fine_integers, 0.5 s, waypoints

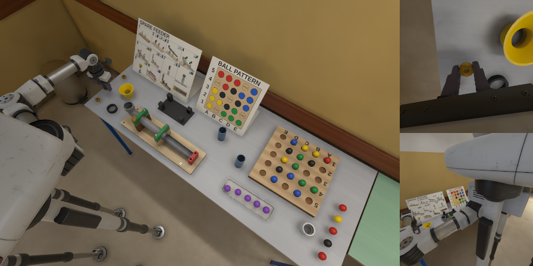R 699 277 816, 0 0 -100, 4 -100 0, 25. Base. Camera 176 -497 1770, 42 18 -89, 37 -93 -1
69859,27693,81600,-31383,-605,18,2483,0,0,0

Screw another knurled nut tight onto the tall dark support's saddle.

65714,13694,92410,-29871,-9660,2,0,1,-27,-1
